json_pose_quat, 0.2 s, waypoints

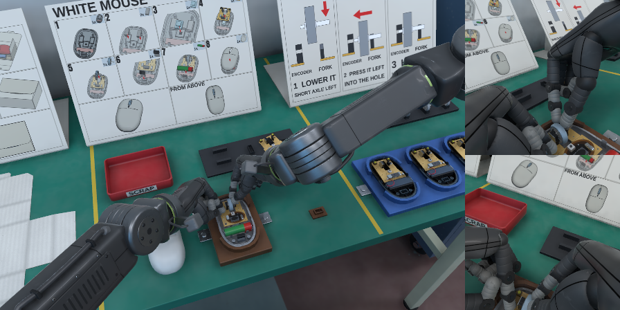R 476 63 51, -3 48 -88, 97 -19 -14, 0, tips 12 34 105, 13 46 106, 5 37 62, -8 34 55, -18 33 50. L 476 93 34, -19 -56 -81, -86 50 -15, 0, tips 18 -37 68, 15 -37 103, 6 -36 63, -8 -34 55, -19 -33 50. Camera 124 236 596, 60 -30 -74, -47 -88 -3
{"right": {"position": [0.476, 0.063, 0.051], "rotation": [0.205, -0.757, -0.604, -0.141], "gripper": 0.000, "thumb": [0.012, 0.034, 0.105], "index": [0.013, 0.046, 0.106], "middle": [0.005, 0.037, 0.062], "ring": [-0.008, 0.034, 0.055], "little": [-0.018, 0.033, 0.050]}, "left": {"position": [0.476, 0.093, 0.034], "rotation": [0.227, 0.455, -0.834, 0.213], "gripper": 0.000, "thumb": [0.018, -0.037, 0.068], "index": [0.015, -0.037, 0.103], "middle": [0.006, -0.036, 0.063], "ring": [-0.008, -0.034, 0.055], "little": [-0.019, -0.033, 0.050]}}

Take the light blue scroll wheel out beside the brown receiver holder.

{"right": {"position": [0.477, 0.063, 0.050], "rotation": [0.204, -0.757, -0.605, -0.141], "thumb": [0.013, 0.039, 0.102], "index": [0.014, 0.040, 0.104], "middle": [0.005, 0.037, 0.061], "ring": [-0.008, 0.034, 0.056], "little": [-0.018, 0.033, 0.049]}, "left": {"position": [0.477, 0.092, 0.025], "rotation": [0.230, 0.457, -0.833, 0.211], "thumb": [0.018, -0.038, 0.068], "index": [0.011, -0.056, 0.107], "ring": [-0.009, -0.034, 0.057], "little": [-0.019, -0.032, 0.050]}}
